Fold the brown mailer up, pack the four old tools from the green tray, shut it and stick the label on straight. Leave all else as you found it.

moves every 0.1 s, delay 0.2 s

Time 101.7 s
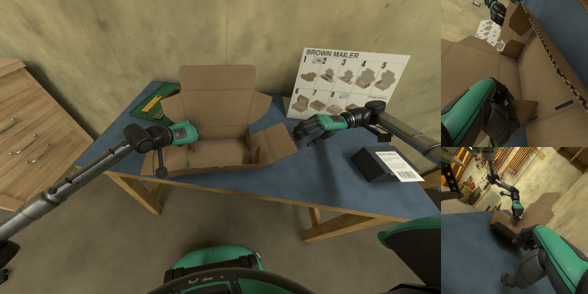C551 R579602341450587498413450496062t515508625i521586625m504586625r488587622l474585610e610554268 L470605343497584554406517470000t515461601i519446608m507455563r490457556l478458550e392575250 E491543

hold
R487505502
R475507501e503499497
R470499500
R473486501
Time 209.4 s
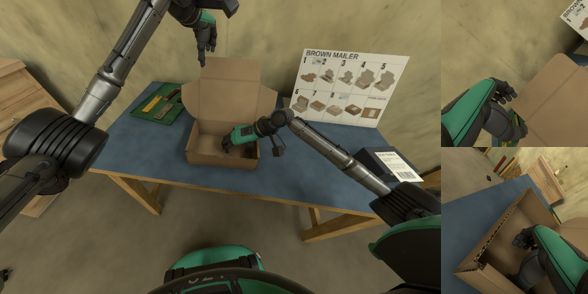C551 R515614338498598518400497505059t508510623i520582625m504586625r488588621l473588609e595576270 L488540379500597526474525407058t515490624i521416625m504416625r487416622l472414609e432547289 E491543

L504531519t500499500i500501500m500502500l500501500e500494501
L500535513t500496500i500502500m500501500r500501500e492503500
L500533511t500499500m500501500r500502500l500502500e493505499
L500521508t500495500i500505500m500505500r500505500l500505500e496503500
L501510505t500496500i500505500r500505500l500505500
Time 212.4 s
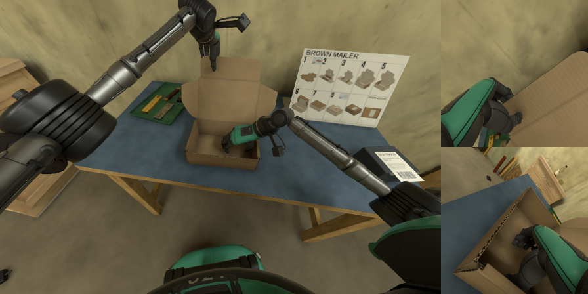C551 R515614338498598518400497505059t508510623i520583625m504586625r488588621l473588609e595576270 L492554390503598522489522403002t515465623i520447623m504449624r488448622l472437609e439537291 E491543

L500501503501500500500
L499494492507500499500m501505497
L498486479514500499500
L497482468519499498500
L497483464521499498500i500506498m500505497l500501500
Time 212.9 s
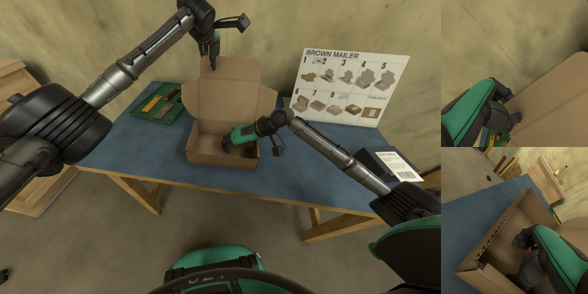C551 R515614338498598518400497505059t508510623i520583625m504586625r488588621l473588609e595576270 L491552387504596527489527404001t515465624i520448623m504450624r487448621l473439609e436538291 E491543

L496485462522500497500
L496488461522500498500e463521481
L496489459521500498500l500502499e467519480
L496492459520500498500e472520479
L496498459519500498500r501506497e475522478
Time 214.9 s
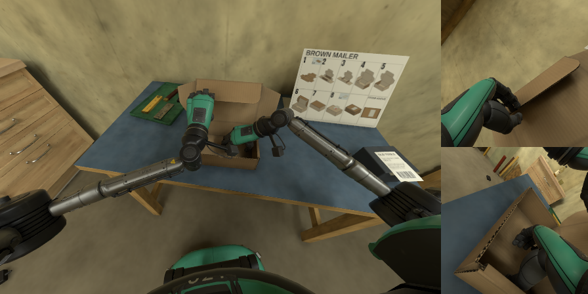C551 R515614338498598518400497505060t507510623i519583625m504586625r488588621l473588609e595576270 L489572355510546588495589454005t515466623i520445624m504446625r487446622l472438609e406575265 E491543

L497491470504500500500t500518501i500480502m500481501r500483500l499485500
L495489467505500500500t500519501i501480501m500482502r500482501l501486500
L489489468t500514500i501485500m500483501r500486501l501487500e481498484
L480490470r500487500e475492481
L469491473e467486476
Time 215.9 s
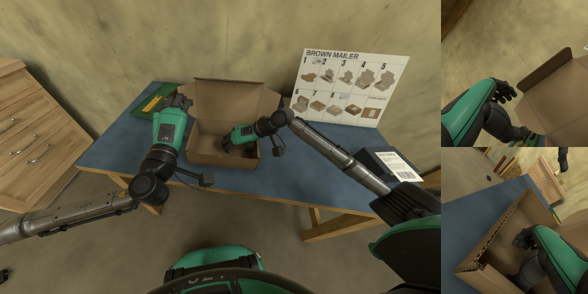C551 R515615338498598518400497505060t508510623i520583625m504586625r488588621l473588609e595576270 L473566330510549586495587451062t515492624i521415625m504414625r488414622l473412609e387569250 E491543

hold
hold
hold
L500501504
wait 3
R502511500 L475506501493488494500t500499500m500501500r500501500
R500499499m500499500r500499500l499500500 L450510498487475487500t500498500m500501500l500501500e495502489
R498479495t507499501i501501500r500498500 L435513495483467483500i500501500l499500500e495502488
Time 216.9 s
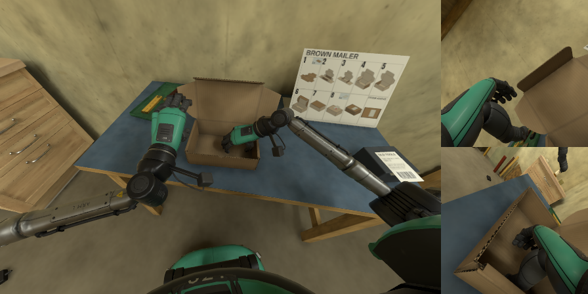C551 R515614338498598518400497505060t508510623i520583625m504586625r488588621l473588609e595576270 L473566330510550586495587451063t515492624i521415625m504414625r488414622l473412609e386568249 E491543

R498459491i501499500m500498500r500497500 L434513494483466483500r500502500l500501500e497501492
R503447487500501501500 L435515494483466483500t500495500i500503500m500501500l500501500e499501494
R512451486499502502500t501499500i500501500m500501500r499500500l500501499 L437519496483466482500t500499500i500501500r500501500e501502498
R531461488498506504500m500501500r500501500 L439522499482465482500e503504501
R550472490496509506500t500497500i500503500m500502500r500503500l500504499 L441525501482465483500t500501500i500501500m500501500l500501500e505505503
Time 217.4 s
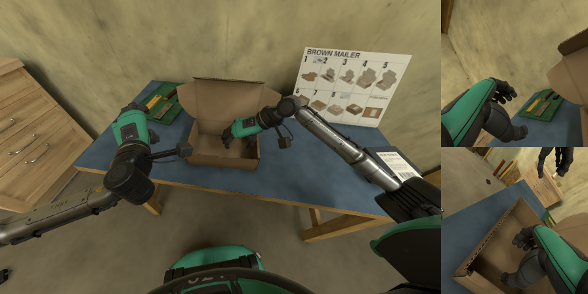C551 R515601334497599516400496505060t515509625i521584625m504585625r488585621l472586610e597572270 L443572327487571569543567440059t515490624i521416625m504415625r488416622l472413610e384569243 E491543

R559479491496511507500t500498500r500502500 L446524502483468484500
R559483491496511507500 L450523502484471485500e503500506
R551485491496509505500t500498500i500502500m500502500r500502500l500503499 L456522503486474487500m500501500r500501500e490477512
R542487494497507504500e516479468 L460518503488477489500e484462514
R538488495497507504500e502512473 L463515502490479491500e487465510
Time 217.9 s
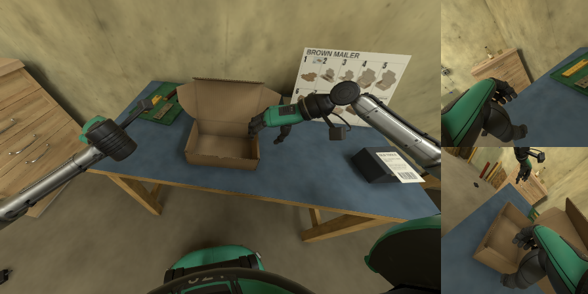C551 R536586329489599513403486520065t515507625i521587625m504587625r488587621l473589609e615557255 L415585326482592536587532462057t515489624i521417625m504416626r488416622l473415610e385570243 E491543

R539490494497507504500t500498500i500502500m500502500r500502500l500502499e494529475 L466515501490481490500t500499500m500501500l500501500e493479507
R549487492497509504500 L459519502488477488500e497487508
R559484491496510505500i500501500 L450522502485472485500e501490511
R547488493496508504500 L460518501488478488500e502493509
R523495497498504502500l499503499 L481508500
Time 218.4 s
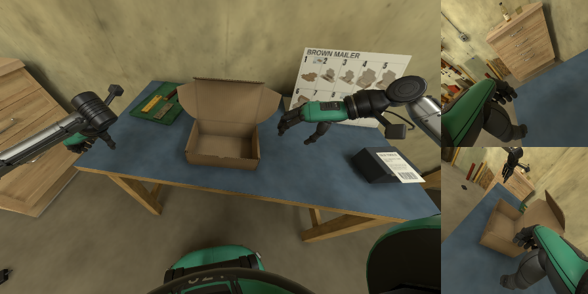C551 R557579325482598511408480533070t515504625i521590625m504589625r488590621l473590609e617560240 L396593326491599511599510494056t515489624i521417625m504418626r488417622l473415610e380557248 E491543

L496502500499498500500
hold
R500500499 L501500500
B501501498
B506504489
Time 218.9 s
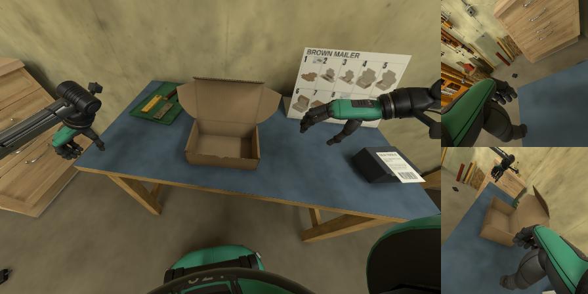C551 R569576323479597510411477540071t515504625i521590625m504590625r488591621l473590609e615564235 L386598326500600500599500514055t515489624i521417625m504418626r488417622l473416610e380555251 E491543

B514509475
B523515460
B531519448
B537522437
B541524430
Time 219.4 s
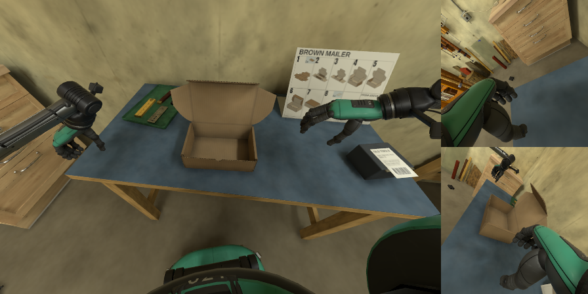C551 R569576323479597510411477540071t515504625i521590625m504590625r488591621l473590609e615564236 L386597327500600500599500514055t515489624i521417625m504418626r488417622l473416610e380555252 E491543

B542526426
B542526426
B540524430
B537522438
B530518448
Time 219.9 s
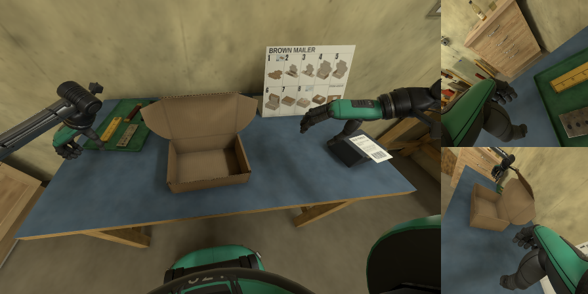C551 R569576323479597509411477540071t515504625i521590625m504590625r488591621l473590609e615564235 L387598326500600500599500514055t515489624i521417625m504418626r488417622l473416610e380555251 E491543

B522514461
B513509476
hold
hold
hold
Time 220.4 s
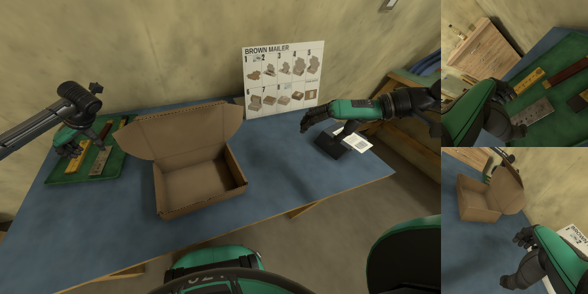C551 R569576323479597509411477540071t515504625i521590625m504590625r488591621l473590609e615564235 L387598326500600499599500514055t515489624i521417625m504418626r488417622l473416610e381555250 E491543

hold
hold
hold
hold
hold
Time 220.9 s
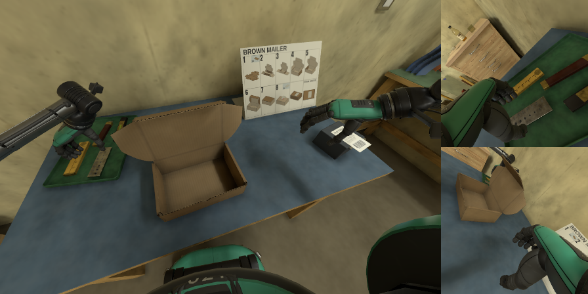C551 R569576323479597509411477540071t515504625i521590625m504590625r488591621l473590609e615564235 L386598326500600500599500514055t515489624i521417625m504418626r488417622l473416610e380555251 E491543

hold
hold
hold
E514499
E541496
E575493
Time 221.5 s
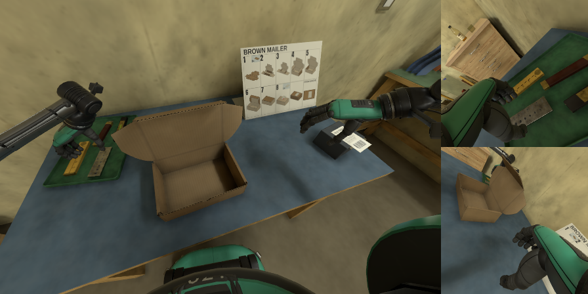C551 R569576323479597509411477540071t515504625i521590625m504590625r488591621l473590609e615564235 L386598326500600500599500514055t515489624i521417625m504418626r488417622l473416610e380555251 E491543

E602491
E611490
E598491
E566494
hold
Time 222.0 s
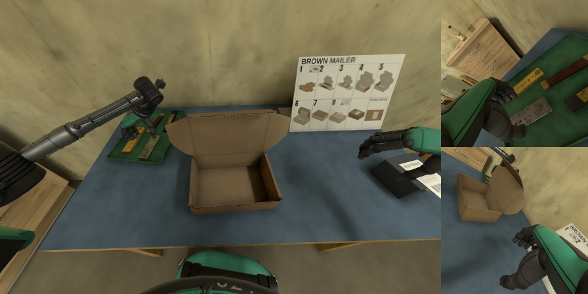C549 R597577292484597516430477568071t515504625i521590625m504590625r488591621l473590609e611565194 L427598357500600500598500479055t515489624i521417625m504418626r488417622l473416610e395555288 E511541

hold
hold
hold
hold
hold
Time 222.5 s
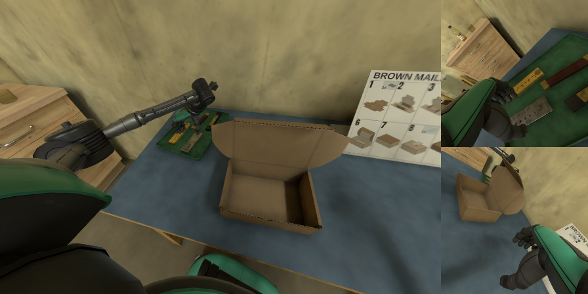C547 R610577267488597519447477582071t515504625i521590625m504590625r488591621l473590609e601565168 L458599368500600500591500458055t515489624i521417625m504418626r488417622l473416610e412556308 E525540

hold
Lt500502501i499497501m500504499r500501500
Lt500509501i498490501m500520490r500513497l500505500
Lt500517500i496483499m501535470r501535480l504528494
Lt500519499i495483498m502531461r502539460l507544474
Lt500515498i496488498m502516463r502526451l505536457
Li498494498m501505482l502515462
Lm500502493l500501477
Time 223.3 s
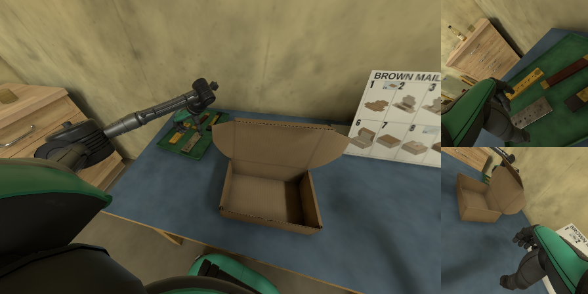C547 R610577267488597519447477582071t515504625i521590625m504590625r488591621l473590609e601565168 L458599368500600500591500458063t515505625i517400625m505452597r489452600l476446602e412556308 E525540

Lm500500496r500499497l500500493
Li500497499r500500498l501500498
L500501499t500493501i499502500l501500498
L497515497t500488501i499508500
L494531494t500486500i500511500
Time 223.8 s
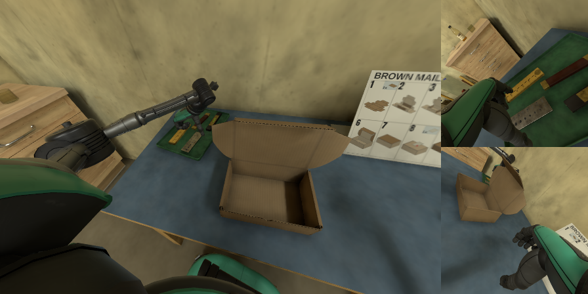C547 R610577267488597519447477582071t515504625i521590625m504590625r488591621l473590609e601565168 L458599368500600500591500458070t515512623i515398625m506456575r490460567l479462562e412556308 E525540

L493536494t500488496i500508499
L496529496t500488489i500509491
L499523498t500495493i500506492
L501520499t500498495i500504492
L500513500t500498496i500502495
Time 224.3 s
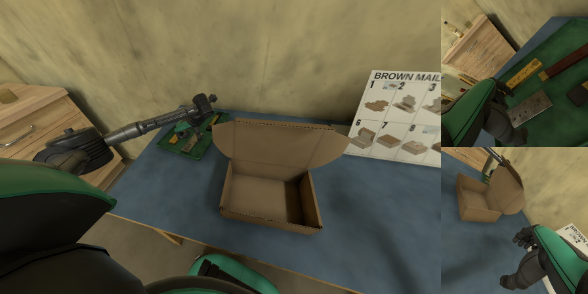C547 R610577267488597519447477582071t515504625i521590625m504590625r488591621l473590609e601565168 L456611367500600500591500458043t515492620i515413624m506456575r490460566l479461560e410560306 E525540

Lt500493497i501504501m500500499l500500499
Lt501485495i502513499m500500497r500499498l500500498
Lt502481495i503519497r500500497l501500497
L501504499499501499500m500500497r500500497
Lt500497499i500504499m500500497r500500497l501499497
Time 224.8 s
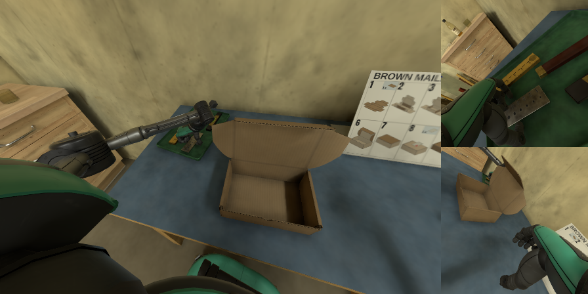C547 R610577267488597519447477582071t515504625i521590625m504590625r488591621l473590609e601565168 L456616367499600501591501458030t515483612i515419616m506456573r490460565l479461559e411561306 E525540

Lt500498499i500503499m500500497r500500497
Lt500499499i500501499m500500497l500500498
Lt501497495i501503493m500500497r500499497l500500498
Lt501499496i501501493m500500497l500500498
Lt500500498i500500495m500500497r500499497l500499498
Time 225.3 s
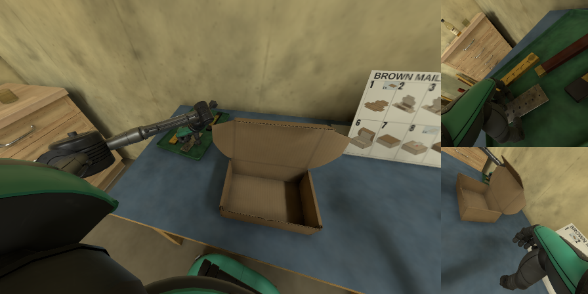C547 R610577267488597519447477582071t515504625i521590625m504590625r488591621l473590609e601565168 L456616367500600500590500457020t516477609i516427613m506456569r490460561l479461555e411561305 E525540

L500500500t500498499i500503498r500499498
L500501500t501497500r500499500l500499500
L500502500t501495499i501504500m500500502r500500502l500500501
L500503500m500500503r500500503l501500502
Lt501494499i501505500
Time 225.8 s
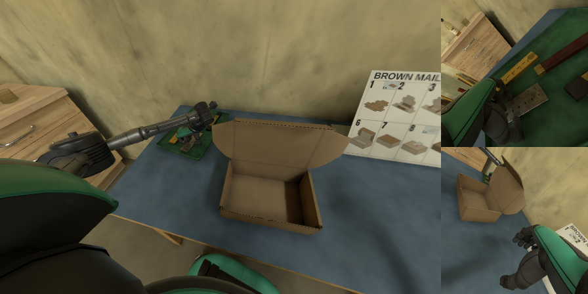C547 R610577267488597519447477582071t515504625i521590625m504590625r488591621l473590609e601565168 L456617367500600500590500457021t516477606i517427607m506456565r490458558l478460553e411562305 E525540

L500502500t501493499
Li501506499
Lt501492498i501507499
hold
Lt501491497i501508498m500500499r500500499l500500499
hold
Lt501490497i501509498
hold
L500500500t501488497i501511498m500500498r500499499l500499499
L500498500
L500495500t501487496i501512497m500499498r499499498l500499499
L500488500
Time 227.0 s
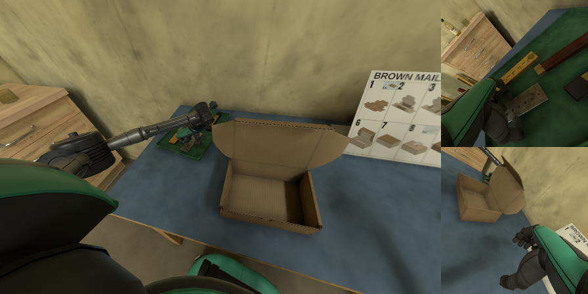C547 R610577267488597519447477582071t515504625i521590625m504590625r488591621l473590609e601565168 L456617367500600500590500457020t516477606i517427608m506456566r490458559l479459554e411562305 E525540

L500480499t501486494i502514495l500500499
L500473492
L502471482t502485494i503515494m500500499r500499499l500500499
L504468469500501500500e485478500
L506466460500502499500e481459503
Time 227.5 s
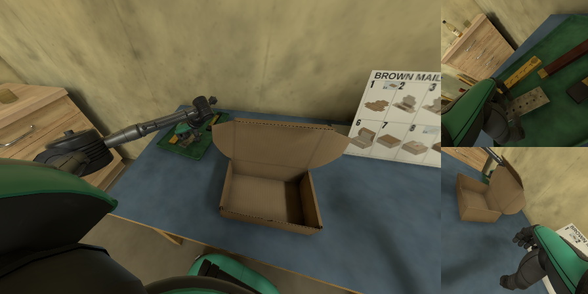C547 R610577267488597519447477582071t515504625i521590625m504590625r488591621l473590609e601565168 L456610365500600500590500457020t516476607i516426609m506455564r489457557l478459552e409560305 E525540

L505464455e482447504
L505465453499501499500e486448502
L505466453498501500500e491451501
L505467453498501500500e494453499
L507468453498501500500e498456499
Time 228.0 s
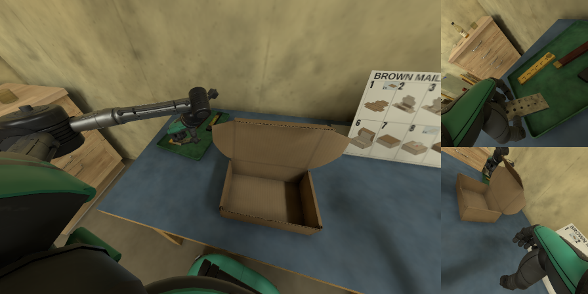C547 R610577267488597519447477582071t515504625i521590625m504590625r488591621l473590609e601565168 L458595346501600501589500455020t517476607i517426610m506455563r490457557l478458552e401542306 E525540

L511471454498501499500e506460501
L518477455498502500500e514468507
Re500500500 L526482457499502500500e527469512
L535489460499502500500t500485494m500500499r500500499e540466517
L540495463499503500500e552461516
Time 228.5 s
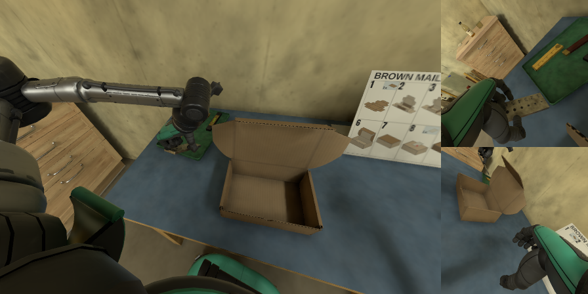C547 R610577267488597519447477582071t515504625i521590625m504590625r488591621l473590609e601565168 L463581323502600499588498453020t517476607i517426610m506455563r490457557l478458552e402522307 E525540

L542498471499509500500e552467513
L539501478500517500500e546479509
L538503485500524499500e537489507
L537505489500528499500
L537506493500530499500
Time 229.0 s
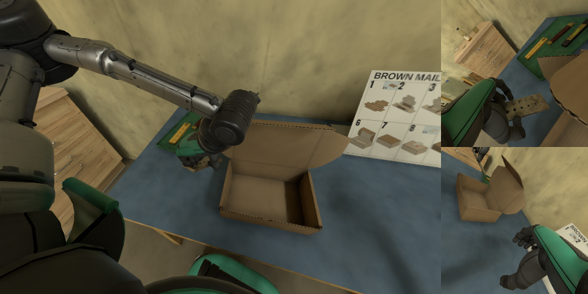C547 R610577267488597519447477582071t515504625i521590625m504590625r488591621l473590609e600565168 L481578307500600500581499442019t517476607i517426610m506455563r490457556l478458551e425506313 E525540

L538507494500530500500
L539507495500530500500
L538507495500530499500
L537507495501530499500e519498500
L537507495501530499500e518497499
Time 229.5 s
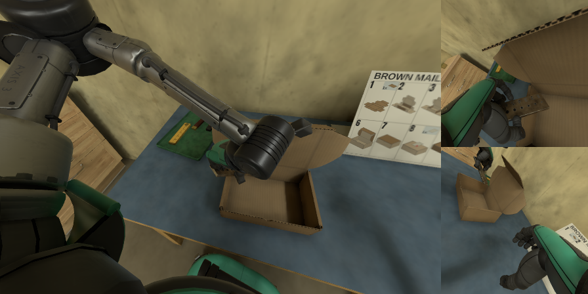C547 R610577267488597519447477582071t515504625i521590625m504590625r488591621l473590609e601565168 L499582303500600499544499410019t517476607i517426610m506455562r490457556l478458551e440505316 E525540

L537507495501530499500
L536509495501530499500
L530517495500524499500
L522528495500517499500
Re500500500 L512541497500510499500e519520504
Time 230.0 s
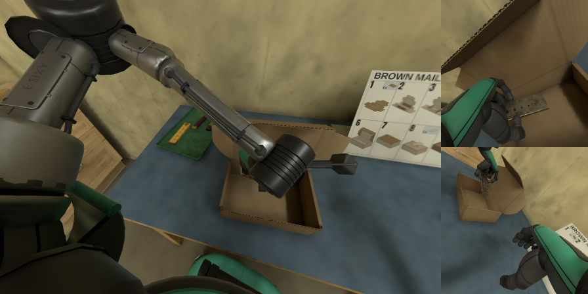C547 R610577267488597519447477582071t515504625i521590625m504590625r488591621l473590609e601565168 L517586300500600500494500400019t517476607i517426610m506455562r490457556l478458551e449506316 E525540

L505549499e519524504
L501551502e517526504
L500547503e516529502
L500536502e512523501
L500525501e509516500
